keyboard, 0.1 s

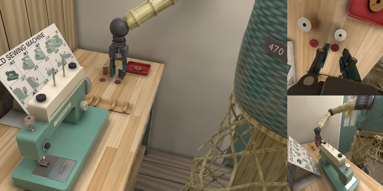R -71 637 1074, 0 100 0, 97 0 -23, 42. Base. Camera 694, 5 58 81, 100 -9 0

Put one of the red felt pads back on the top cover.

> f8
